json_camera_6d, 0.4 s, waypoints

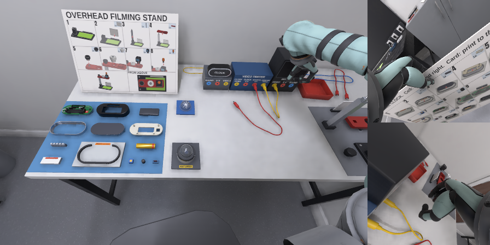R 429 -150 615, -3 59 81, 100 9 -2, 12, tips 14 22 91, 14 57 91, 5 36 62. L -585 656 185, -3 57 82, 97 -18 16, 0, tips 10 -38 104, 14 -47 104, 2 -48 105. Base. Head -14 46. Camera 1318, 3 -57 -82
{"right": {"position": [0.429, -0.150, 0.615], "rotation": [0.085, -0.806, 0.586, 0.996, 0.089, -0.022], "gripper": 0.012, "thumb": [0.014, 0.022, 0.091], "index": [0.014, 0.057, 0.091], "middle": [0.005, 0.036, 0.062]}, "left": {"position": [-0.585, 0.656, 0.185], "rotation": [-0.239, -0.800, 0.550, 0.971, -0.180, 0.160], "gripper": 0.000, "thumb": [0.010, -0.038, 0.104], "index": [0.014, -0.047, 0.104], "middle": [0.002, -0.048, 0.105]}, "base": [0.000, 0.000, 0.000], "head": [-0.250, 0.798]}

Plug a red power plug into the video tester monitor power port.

{"right": {"position": [0.419, -0.154, 0.612], "rotation": [0.085, -0.806, 0.586, 0.996, 0.082, -0.031], "gripper": 0.012, "thumb": [0.014, 0.023, 0.091], "index": [0.014, 0.057, 0.091], "middle": [0.005, 0.037, 0.062]}, "left": {"position": [-0.594, 0.657, 0.190], "rotation": [-0.239, -0.798, 0.554, 0.971, -0.186, 0.152], "gripper": 0.000, "thumb": [0.017, -0.063, 0.090], "index": [0.016, -0.028, 0.094], "middle": [0.003, -0.040, 0.101]}, "base": [-0.001, -0.003, 0.001], "head": [-0.249, 0.798]}
